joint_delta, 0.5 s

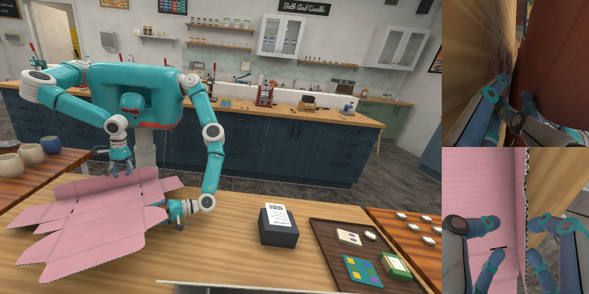R joints 89 13 -96 91 -93 67 116, 354 36 900, 0 0 -100, -94 35 0, 46, tips 0 -31 121, 27 0 120, 0 28 120, -27 0 120. L joints 48 37 -83 37 14 67 -87, 547 207 859, 30 -95 -11, 70 14 70, 0, tips 0 -21 113, 17 0 130, 0 -26 132, -17 0 130. Torso joints 517. Base. Camera 1075 429 1387, -91 2 -41, -2 100 9

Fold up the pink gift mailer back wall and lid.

R461467476426480475463524t500492502i513500504m500515503r487500503 L500501500502500499500501t500496496i500500500m500505499r499500500 B500500500
